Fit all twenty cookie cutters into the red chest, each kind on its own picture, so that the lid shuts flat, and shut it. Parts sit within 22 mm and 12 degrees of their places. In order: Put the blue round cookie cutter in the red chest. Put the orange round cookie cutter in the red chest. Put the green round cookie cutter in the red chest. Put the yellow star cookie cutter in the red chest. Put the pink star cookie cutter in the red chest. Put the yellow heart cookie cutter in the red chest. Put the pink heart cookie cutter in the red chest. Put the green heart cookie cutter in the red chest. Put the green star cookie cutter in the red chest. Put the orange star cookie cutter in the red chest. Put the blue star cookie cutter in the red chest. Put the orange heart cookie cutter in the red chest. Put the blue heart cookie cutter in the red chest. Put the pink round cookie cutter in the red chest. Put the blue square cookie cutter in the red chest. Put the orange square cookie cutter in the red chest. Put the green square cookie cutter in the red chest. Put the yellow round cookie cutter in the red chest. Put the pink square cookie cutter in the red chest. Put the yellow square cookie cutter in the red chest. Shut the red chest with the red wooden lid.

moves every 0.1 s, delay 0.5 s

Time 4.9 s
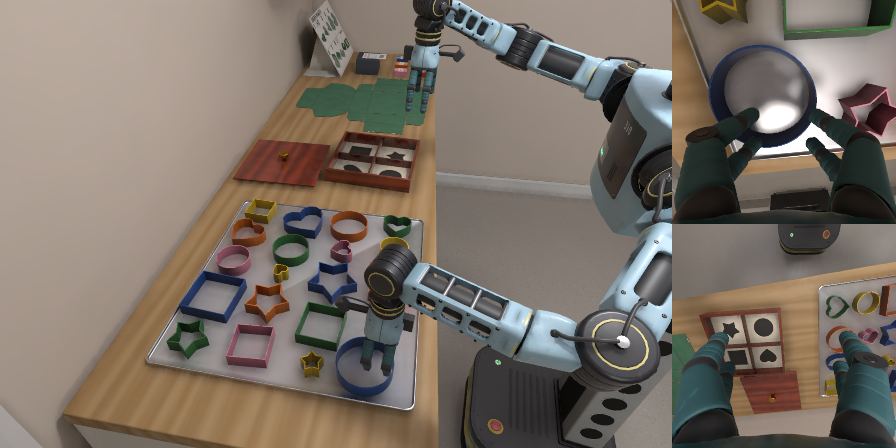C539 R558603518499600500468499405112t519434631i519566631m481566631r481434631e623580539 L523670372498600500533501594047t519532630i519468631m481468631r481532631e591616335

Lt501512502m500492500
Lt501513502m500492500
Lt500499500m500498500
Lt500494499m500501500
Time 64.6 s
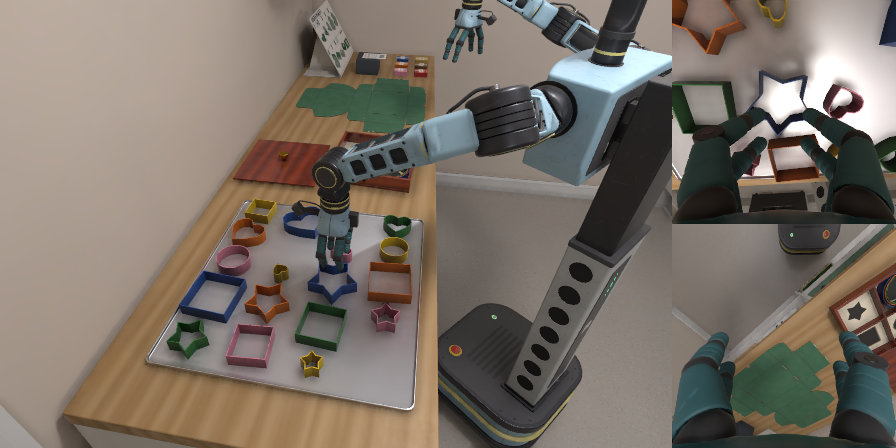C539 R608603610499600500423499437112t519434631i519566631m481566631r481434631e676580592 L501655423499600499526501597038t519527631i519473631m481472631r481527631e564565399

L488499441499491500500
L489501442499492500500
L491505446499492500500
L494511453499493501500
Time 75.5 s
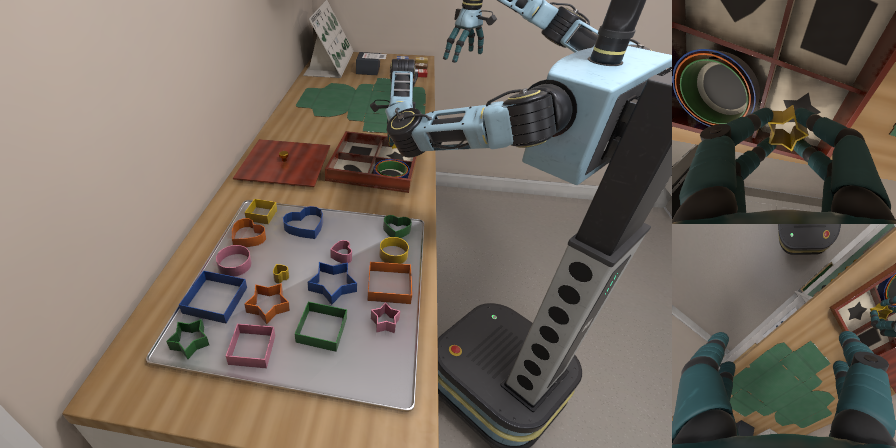C539 R608603610499600500423499437112t519434631i519566631m481566631r481434631e676580592 L553658566500600497497503600020t519518630i519481630m481484630r481517630e549615490

L501506499
L501508499i501509497
L500507499t499496499i501510497m501504499r501494498
L500505499t499495499i501511497
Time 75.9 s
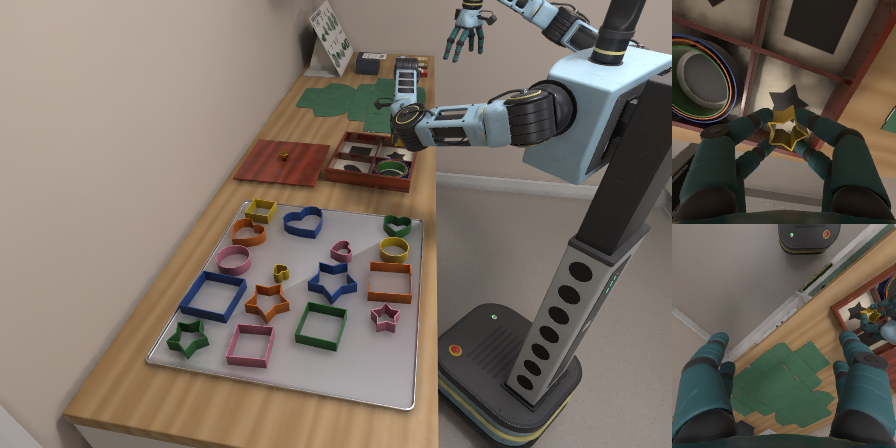C539 R609603610499600500423499437112t519434631i519566631m481566631r481434631e676580592 L556659571500600498497502600020t519518630i519481630m481484630r481517630e552614495

Lr501493498
hold
hold
Lt500496499i501509497m501503499r501495498
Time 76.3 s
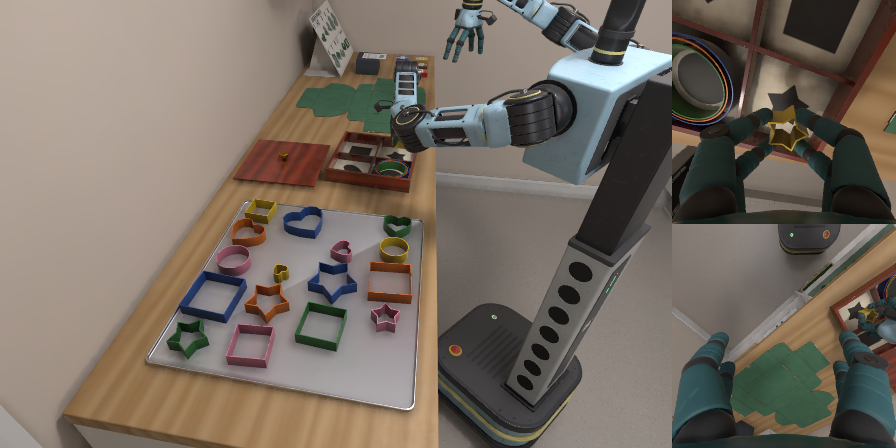C539 R608603610499600500423499437112t519434631i519566631m481566631r481434631e676580592 L556661571500600498497502600021t519518630i519481630m481483630r481517630e553615495

hold
L500500498m500502500r500496499
L499500497t500497499i500508498
hold
L500499498
Li500508497m500501499r500497499
Li500507497
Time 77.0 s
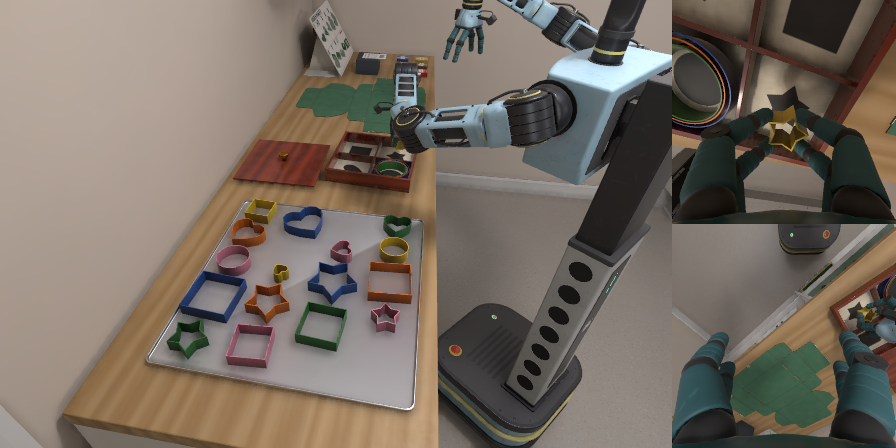C539 R608603610499600500423499437112t519434631i519566631m481566631r481434631e676580592 L556662571500600498497502600021t518518631i519481630m481483630r481517630e553615495

hold
Li500508498r500496499
Lt500496499m500503500
Li500509497r500495498
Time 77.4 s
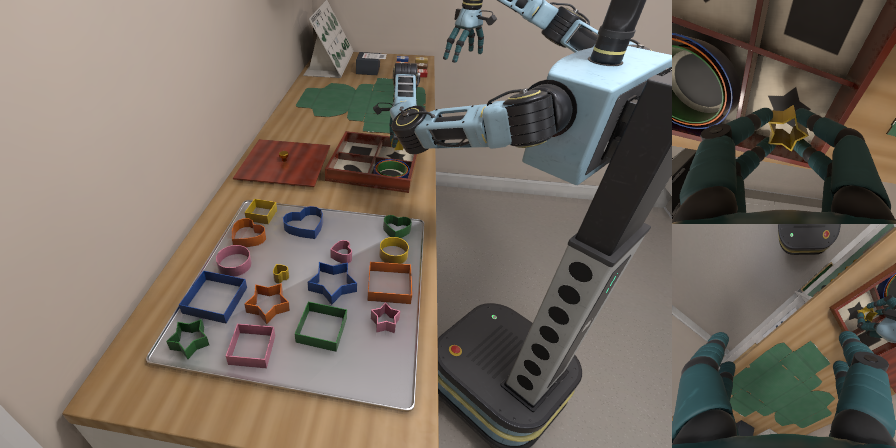C539 R608603610499600500423499437112t519434631i519566631m481566631r481434631e676580592 L555662570500600498497502600021t518518631i519481631m481483630r481517630e552615494

hold
Lm500502499
L500500499500499500500
L500500500500498500500i500508497r500496499
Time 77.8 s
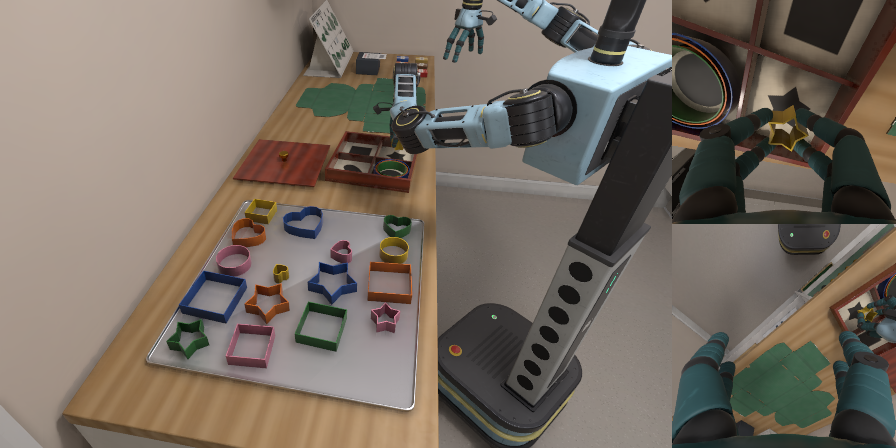C539 R608603610499600500423499437112t519434631i519566631m481566631r481434631e676580592 L555662571500600498497502600021t518518631i519481630m481483630r481517630e553615494

L500502500500496500500
L500503501500495500500
L500506500
L500508500
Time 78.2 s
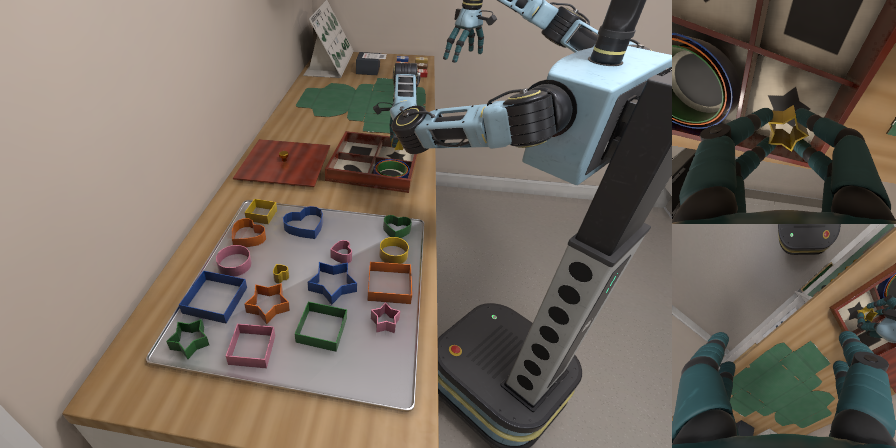C539 R608603610499600500423499437112t519434631i519566631m481566631r481434631e676580592 L555662571500600498497502600021t518518631i519481630m481483630r481517630e553615494

L501510499501499501500
L501511499
L501512498
L501512498
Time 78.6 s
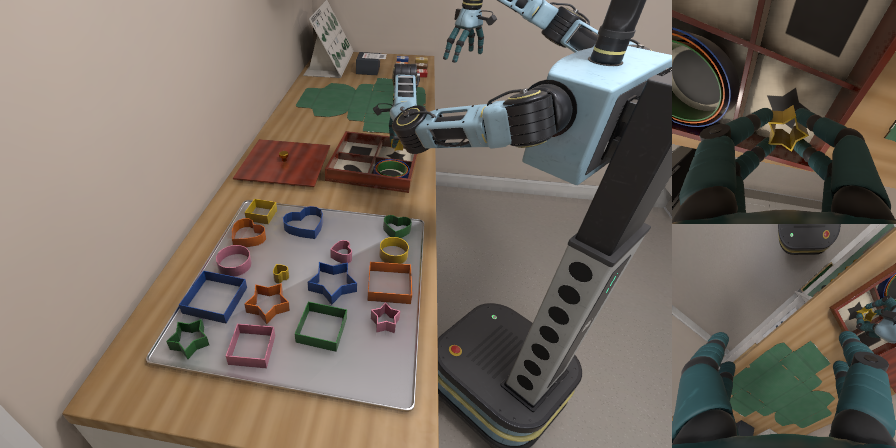C539 R608603610499600500423499437112t519434631i519566631m481566631r481434631e676580592 L555663571500600498492502600021t518518631i519481630m481483630r481517630e553615495

L501511499
L501508499
L500506499
hold
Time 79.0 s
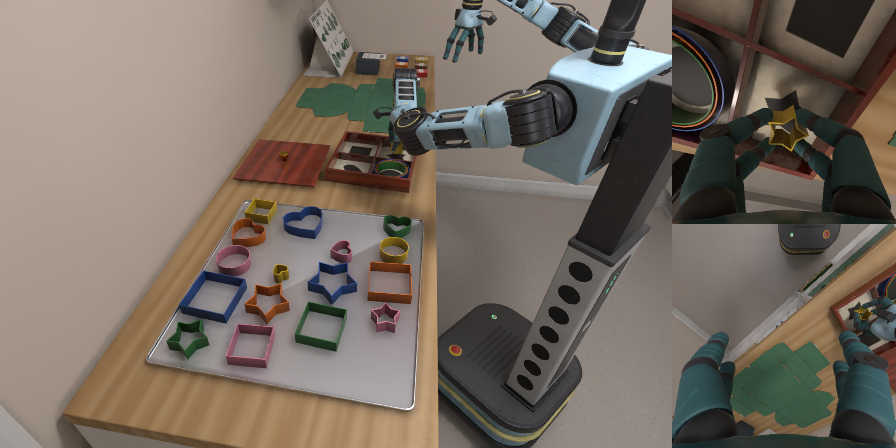C539 R608603610499600500423499437112t519434631i519566631m481566631r481434631e676580592 L555667571499600498491502600021t518518631i519481630m481483630r481517630e554616495

L500501498
hold
hold
hold
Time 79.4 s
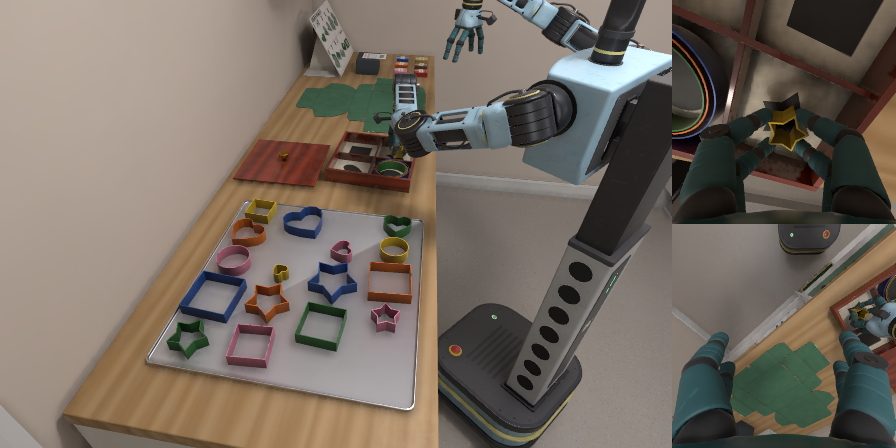C539 R608603610499600500423499437112t519434631i519566631m481566631r481434631e676580592 L556670571499600498491502600021t518518631i519481630m481483630r481517630e554618494

hold
hold
hold
hold
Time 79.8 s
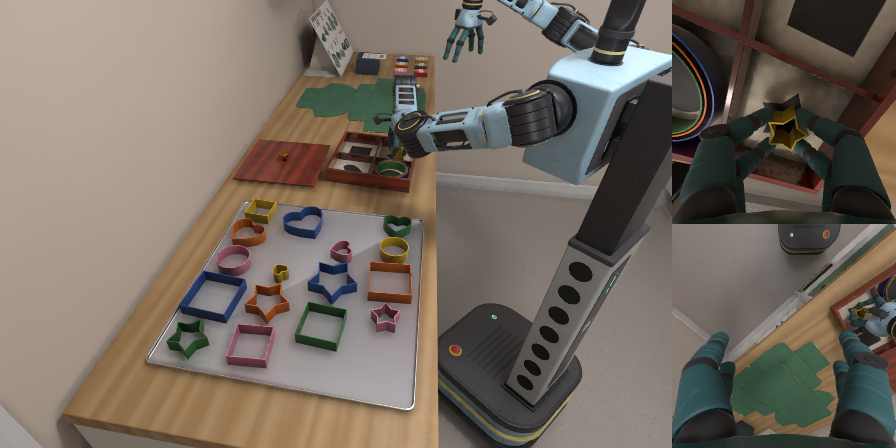C539 R608603610499600500423499437112t519434631i519566631m481566631r481434631e676580592 L555671571499600499491501600021t518518631i519481630m481483630r481517630e554618494

hold
Lt500497499i500505499m500501500r500497499
Lt500499500i500501500m500501500r500499500
Lt500502500i500498500m500498500r500502500
Lt500504500i500497500m500496500r500504500
Lt500509500i500492500m500491500r500509500
Lt500516500i500484500m500482501r500515501
Lt500512500i500488500m500486501
Lt500506500i500493500
Lm500497500r500504500
hold
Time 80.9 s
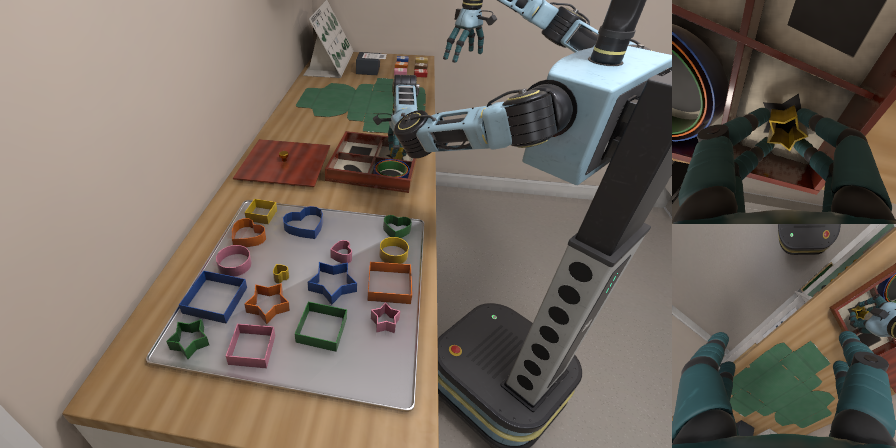C539 R608603610499600500423499437112t519434631i519566631m481566631r481434631e676580592 L555671571499600499491501600028t518522631i519478631m481481630r481520630e554618494

hold
hold
L500498499
L500495499
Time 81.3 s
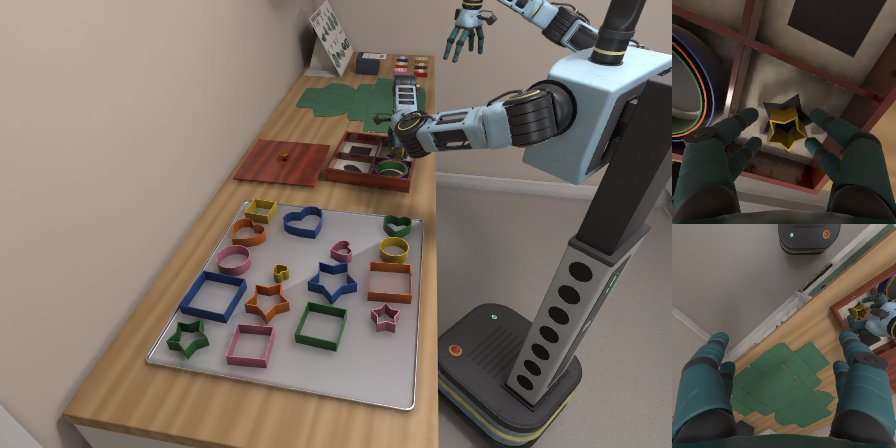C539 R608603610499600500423499437112t519434631i519566631m481566631r481434631e676580592 L555671571499600499491501600053t518534631i519465631m481466631r481533631e554618494

L500488499
L500480499
L500475499
L500474498
L499479495
L497484492e497498498
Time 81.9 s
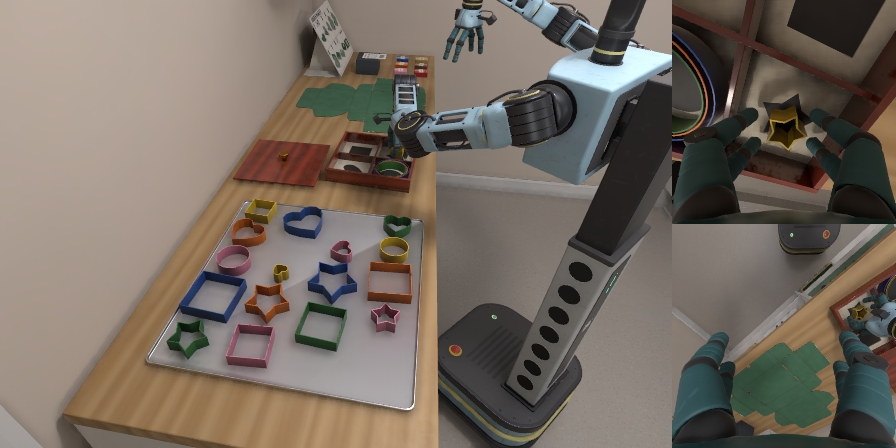C539 R608603610499600500423499437112t519434631i519566631m481566631r481434631e676580592 L555670571499600499491501600053t518534631i519465631m481466631r481534631e554618494

L492491485
L487496476499501499500
L481499464
L478500453499501500500
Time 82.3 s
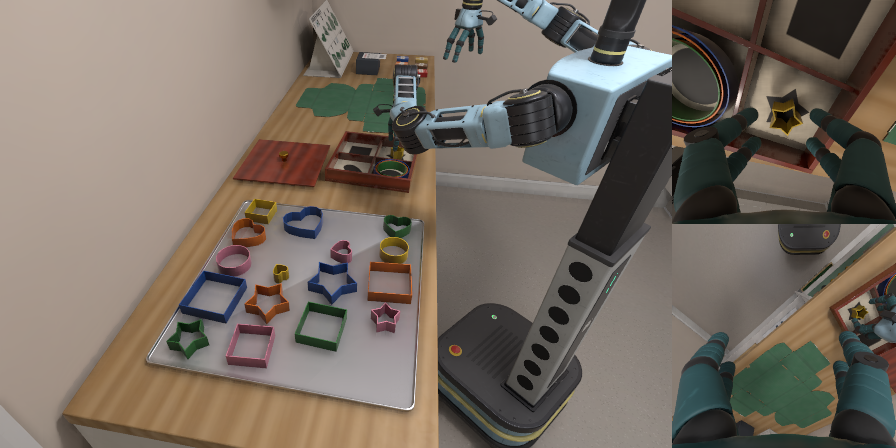C539 R608603610499600500423499437112t519434631i519566631m481566631r481434631e676580592 L555662571499600499491501600053t518534631i519465631m481466631r481534631e553615494

L476500447500501500500
L475500444
L476500443499502499500
L476500442
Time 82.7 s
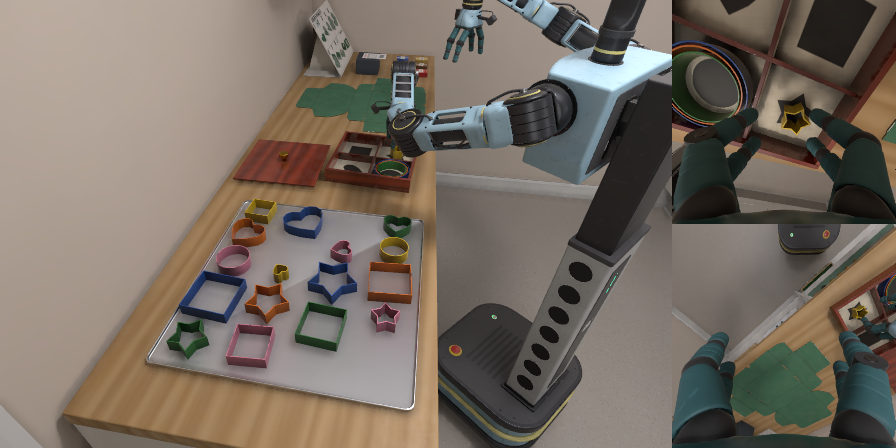C539 R609603610499600500423499437112t519434631i519566631m481566631r481434631e676580592 L552659566499600499491501600053t518534631i519465631m481466631r481534631e550616491

L477500442499502500500
L477500441
L479500441499502500500
L481499441
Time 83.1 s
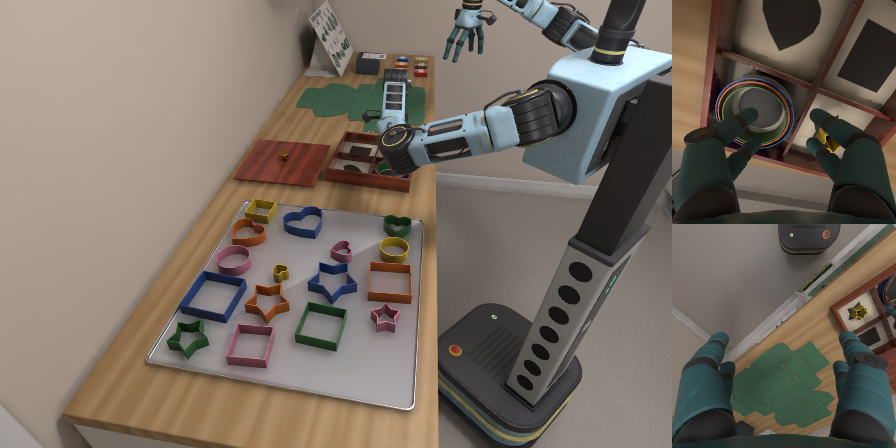C539 R608603610499600500423499437112t519434631i519566631m481566631r481434631e676580592 L544659548499600499493501600053t518534631i519465631m481466631r481534631e542618475

L482500441499502499500
L482500441
L483500441
L485500441499501500500
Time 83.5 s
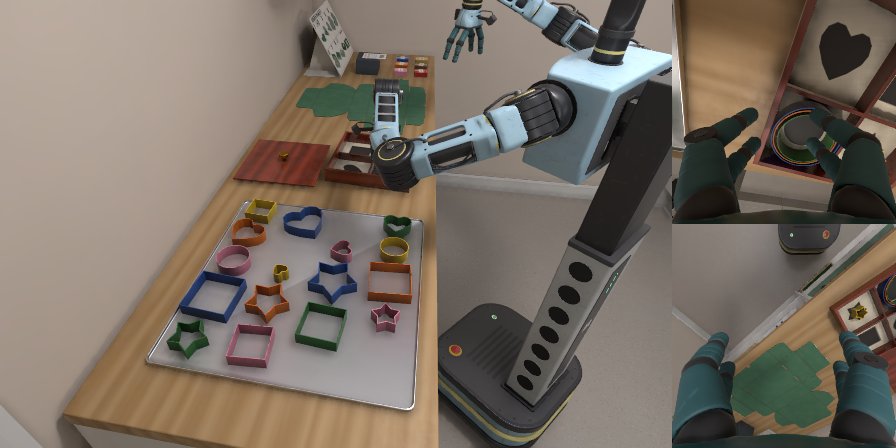C539 R608603610499600500423499437112t519434631i519566631m481566631r481434631e676580592 L535659528499600499495501600053t518534631i519465631m481466631r481534631e537616455

L488501441499502500500
L490501440
L492500440
L494498439500502499500
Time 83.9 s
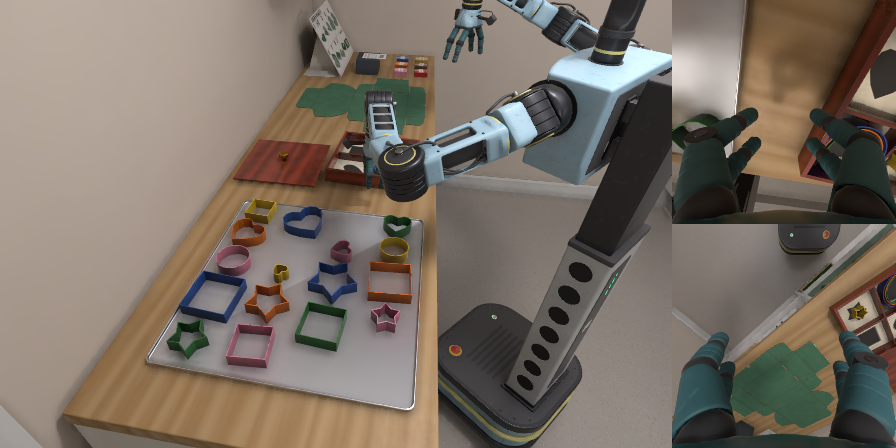C539 R608603610499600500423499437112t519434631i519566631m481566631r481434631e676580592 L529660508499600499497501600053t518534631i519465631m481466631r481534631e537609434

L495497440
L495496440
L495496441499501500500
L496497440
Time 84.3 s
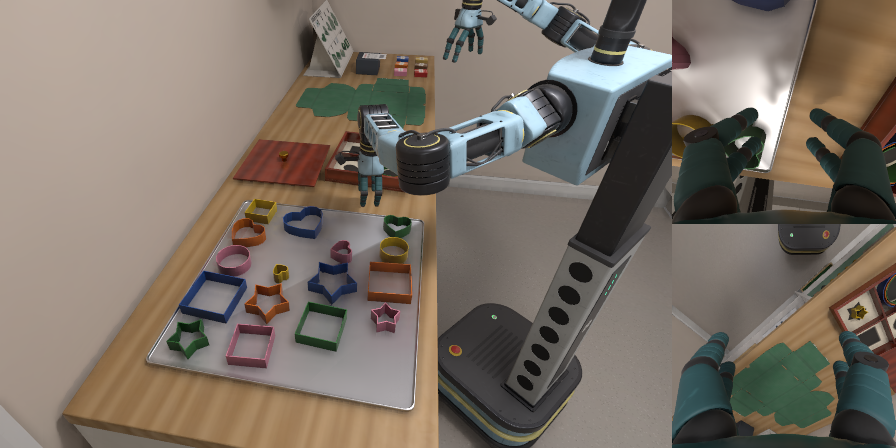C539 R608603610499600500423499437112t519434631i519566631m481566631r481434631e676580592 L524660488499600499499501600053t518534631i519465631m481466631r481534631e542593417

L498499439499502500500
L501499438
L504499438500502500500
L506499438
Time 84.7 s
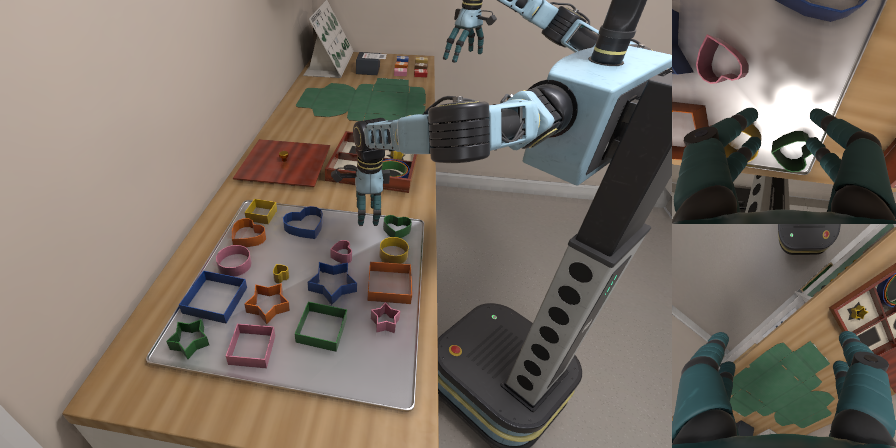C539 R608603610499600500423499437112t519434631i519566631m481566631r481434631e676580592 L522660467500600499500501600053t518534631i519465631m481466631r481534631e552573406

L508499438499501500500e531489489
L508499438499501500500
L509499437499502500500
L508499437
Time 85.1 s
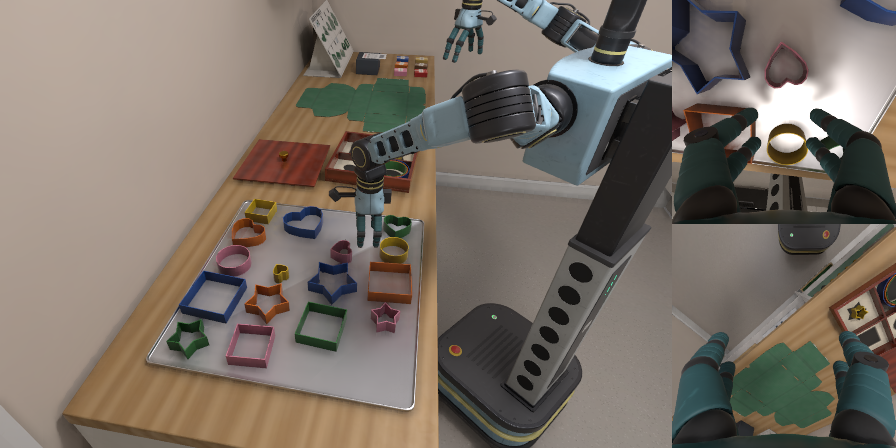C539 R608603610499600500423499437112t519434631i519566631m481566631r481434631e676580592 L521660446500600499502501600053t518534631i519465631m481466631r481534631e563561402

L508499440
L509500444499501500500
L509505453
L508510462499501500500
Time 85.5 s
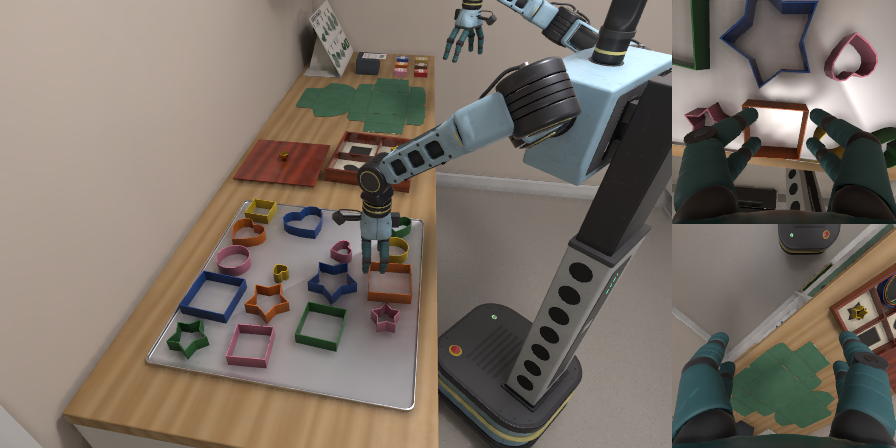C539 R608603610499600500423499437112t519434631i519566631m481566631r481434631e676580592 L523660425500600499504501600053t518534631i519465631m481466631r481534631e574556398

L506514475
L505515485
L504512493
L503507497
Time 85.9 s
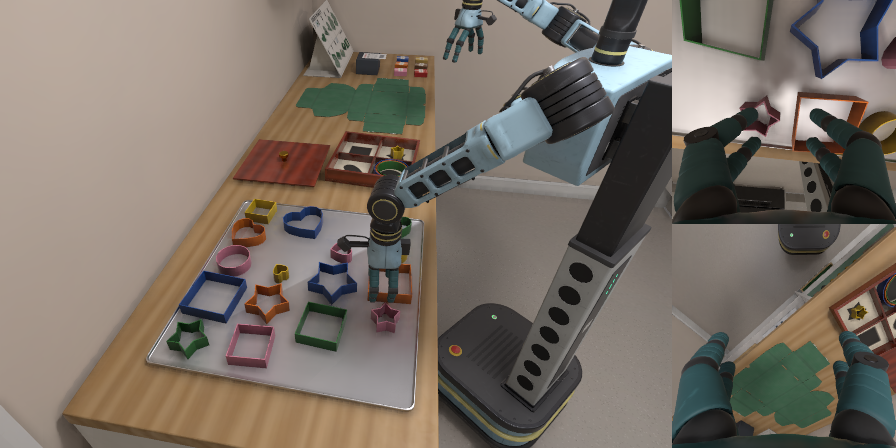C539 R608603610499600500423499437112t519434631i519566631m481566631r481434631e675580592 L526660404500600499505501600053t518534631i519465631m481466631r481534631e583556395

L502503499
hold
hold
hold
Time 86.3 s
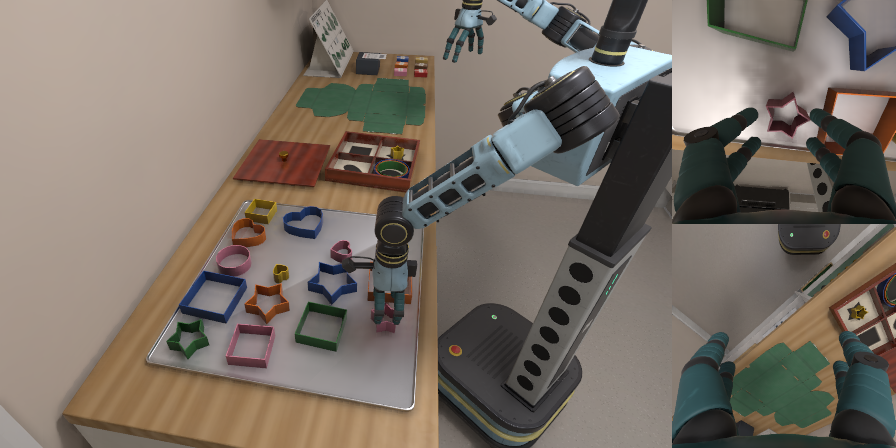C539 R608603610499600500423499437112t519434631i519566631m481566631r481434631e675580592 L527665396500600498506502600053t518534631i519465631m481466631r481534631e584558393

hold
hold
L502499502
hold
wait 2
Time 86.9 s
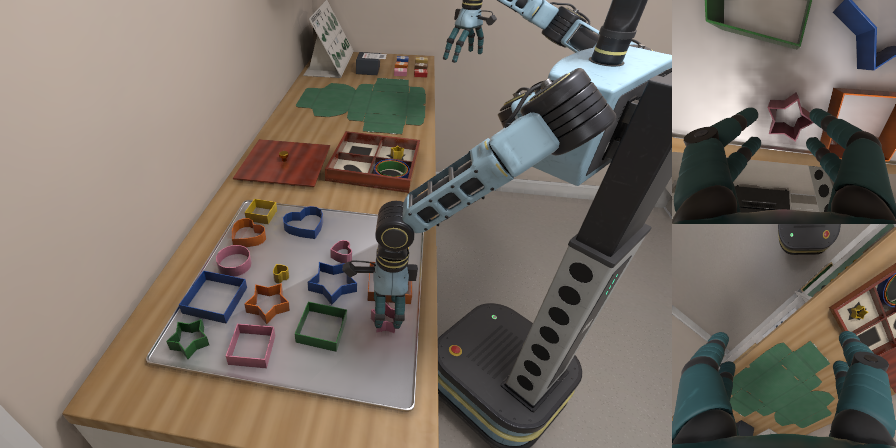C539 R608603610499600500423499437112t519434631i519566631m481566631r481434631e675580592 L528666395500600498506502600053t518534631i519465631m481466631r481534631e583559393

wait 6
L501501499
L501503498500501500500
L501507497
L501510498
L501512499e496508497
L502512499
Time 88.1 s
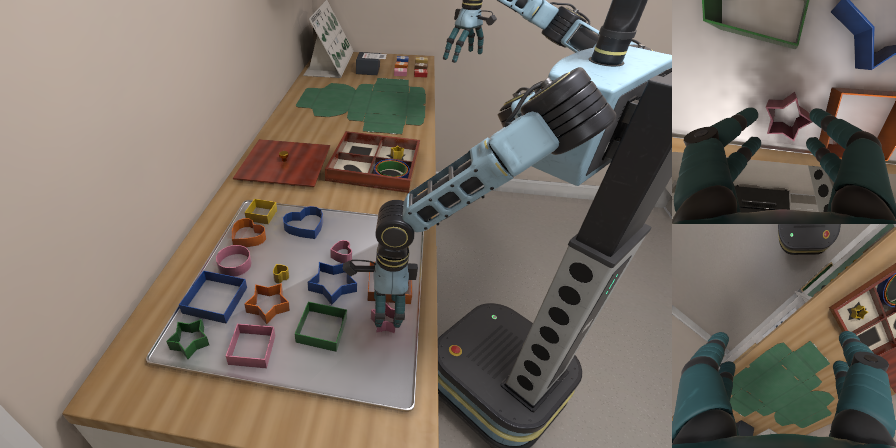C539 R608603610499600500423499437112t519434631i519566631m481566631r481434631e675580592 L528666396500600498506502600053t518534631i519465631m481466631r481534631e583559393

L502510500
L502507500
L501503500500500501500
hold
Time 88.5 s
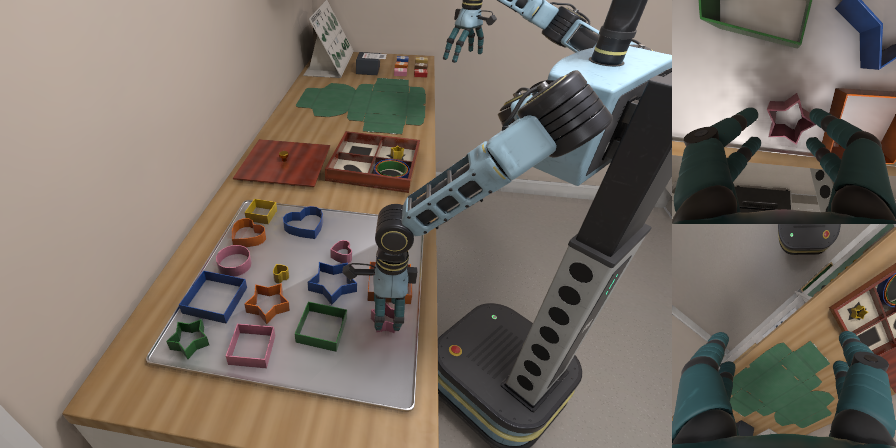C539 R608603610499600500423499437112t519434631i519566631m481566631r481434631e675580592 L528668395500600498507502600053t518534631i519465631m481466631r481534631e582560393

hold
Lt500495500i500505500m500505500r500495500
hold
Lt500495500i500505500m500505500r500495500
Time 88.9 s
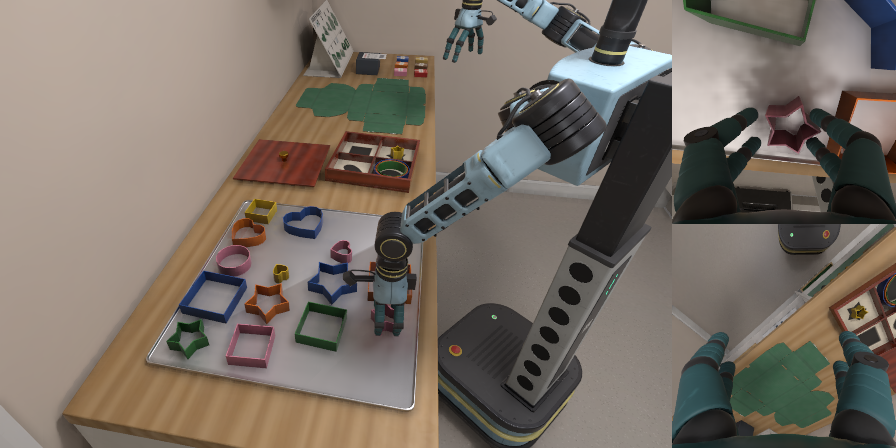C539 R608603610499600501423499437112t519434631i519566631m481566631r481434631e676580592 L528672395500600498507502600053t518534631i519465631m481466631r481534631e581562392

Lt500495500i500505500m500505500r500495500
Lt500499500i500501500m500501500r500499500
Lt500496499i500506499m500507499r500494499
Lt500492498i500513497m500513497r500487497
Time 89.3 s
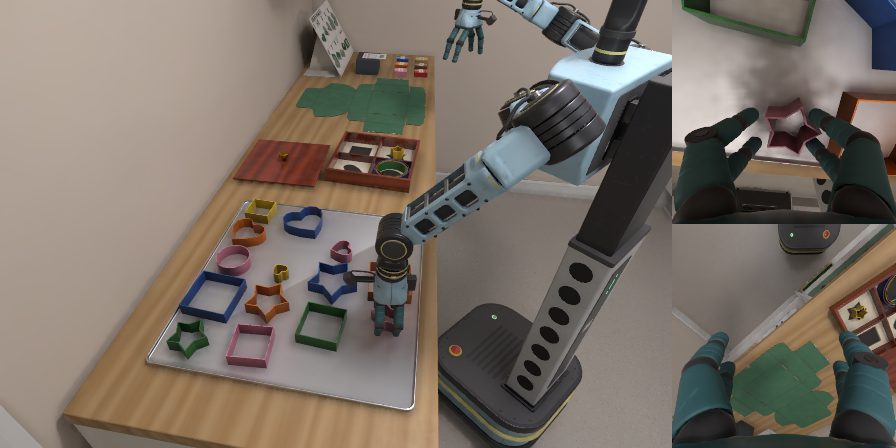C539 R608603610499600500423499437112t519434631i519566631m481566631r481434631e676580592 L528672395499600498507502600048t518532631i519467631m481468631r481532631e581562392

Lt500489497i500518495m500517495r500483495
Li500516496m500515496
Lt500492498i500514496m500513496r500486496
Li500513497m500512497r500487497
Lt500493499
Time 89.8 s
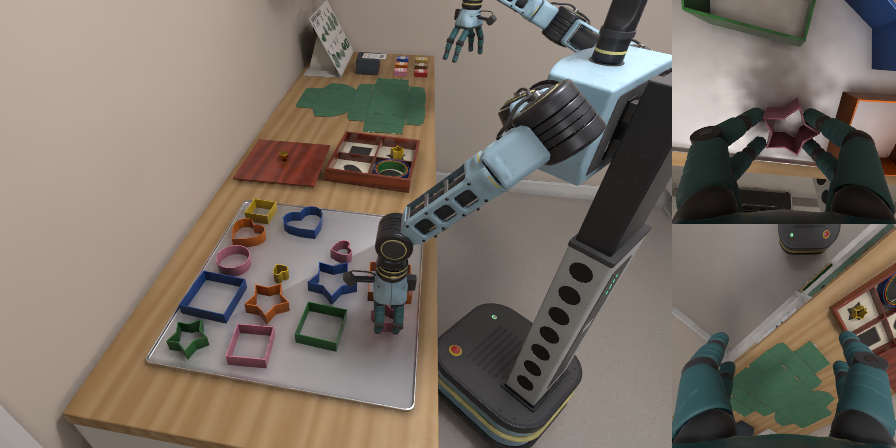C539 R608603610499600500423499437112t519434631i519566631m481566631r481434631e676580592 L528672395499600498507502600040t518527631i519472631m481472631r481528631e581562392

Li500512497m500511497r500488497
hold
Lt500493499i500511498
Lt500494499i500510498m500510498r500489498
L502497500m500509498r500490498
L502491500t500495499i500509498m500508498r500491498
L502484499t500496499
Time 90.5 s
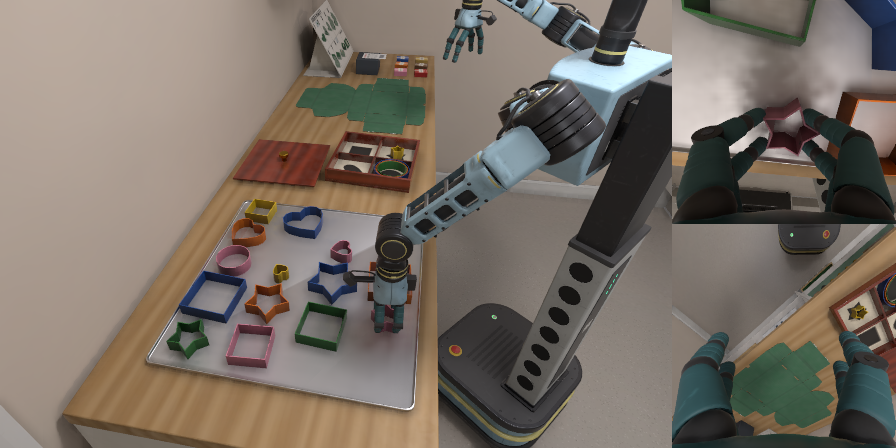C539 R608603610499600500423499437112t519434631i519566631m481566631r481434631e676580592 L528672395499600498507502600036t518526630i519473631m481474631r481526631e581562392

L502477499i500508498m500507498r500492498
L502473500
L501472503
L500473506t500495499i500509498m500508498r500491498
L498479513m500509498
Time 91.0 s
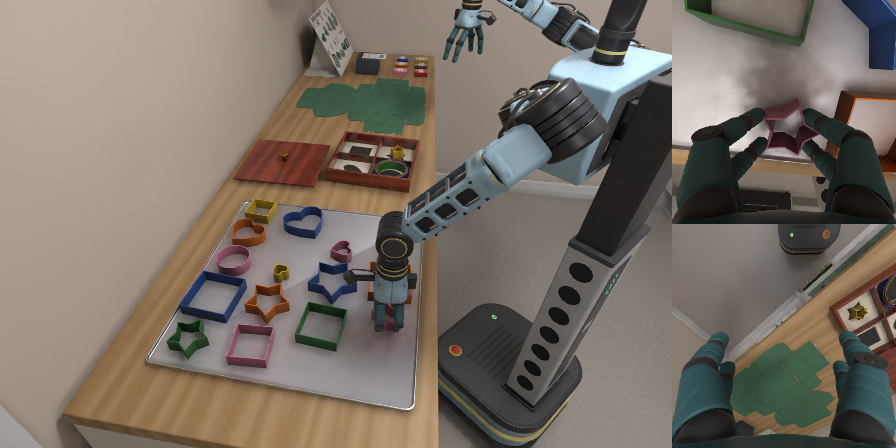C539 R608603610499600501423500437112t519434631i519566631m481566631r481434631e676580592 L528671395499600498507502600037t518526631i519473631m481474631r481526631e581562392

L496487521
L494493532
L493497543501499500500
L492498552e480499507
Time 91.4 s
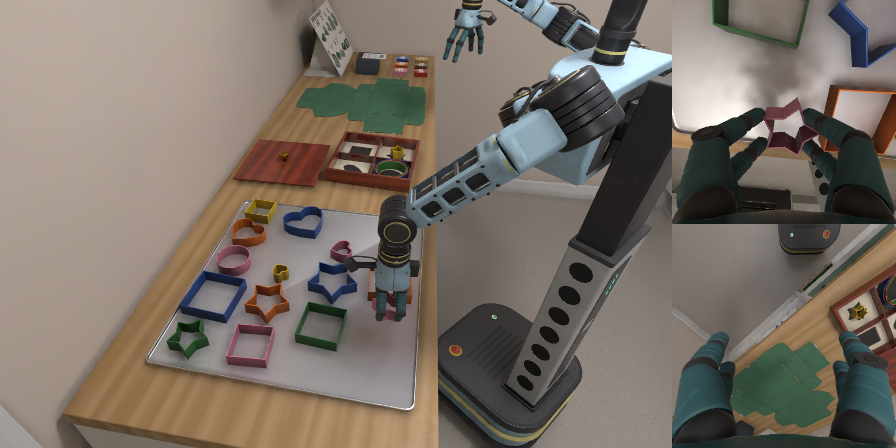C539 R608603610499600501423500437112t519434631i519566631m481566631r481434631e676580592 L528662396499600498507502600037t518526631i519473631m481474630r481526631e586558393

L493500557500499500500
L494500560500499500500
L495500561
L495500561501499500500
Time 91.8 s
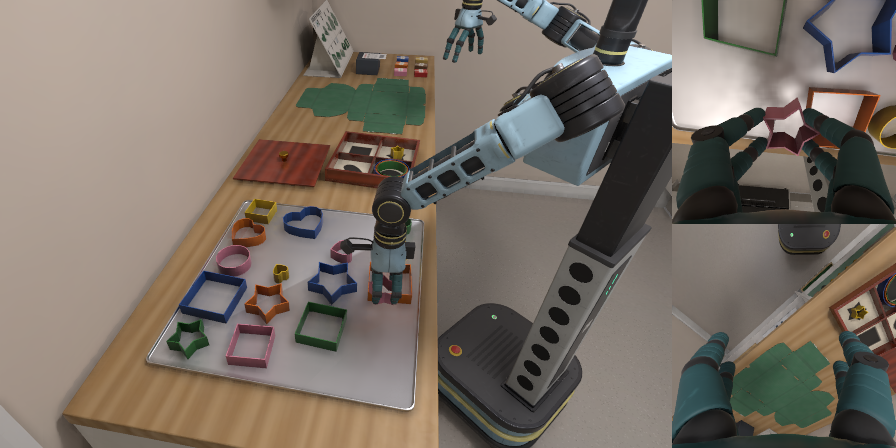C539 R608603610499600501423500437112t519434631i519566631m481566631r481434631e675580592 L526658404499600498507502600037t518526631i519473631m481474630r481526631e586555395

L496500560
L498499560501499500500
L500499559e470519509
L502499559501499501500
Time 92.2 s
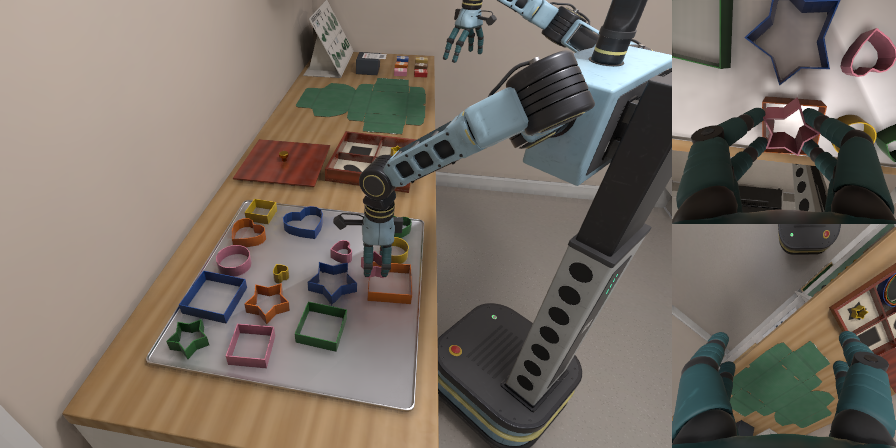C539 R608603610499600501423500437112t519434631i519566631m481566631r481434631e675580592 L523658423499600497506503600037t519526631i519473631m481474630r481526631e578554398

L503500559501499501500
L504501559
L505501559501498500500
L506500559
